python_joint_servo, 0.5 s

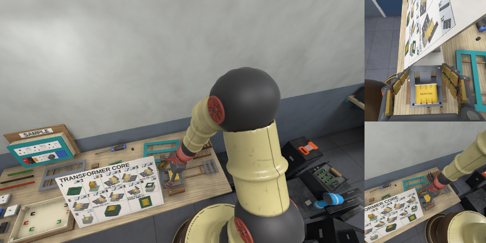R joints -10 8 23 131 69 31 34, 375 198 880, -1 49 -87, 100 3 1, 96. Torso joints 183. Base. Camera 52 175 1672, 64 -15 -75, -22 -97 0
arm.servo_j([-0.172, 0.143, 0.410, 2.283, 1.209, 0.550, 0.585])
arm.gripper.move(0.096)
torso.move(0.183)
base.move(0.000, 0.000, 0.000)

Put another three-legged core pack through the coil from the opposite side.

arm.servo_j([-0.238, 0.168, 0.340, 2.308, 1.082, 0.463, 0.766])
arm.gripper.move(0.091)
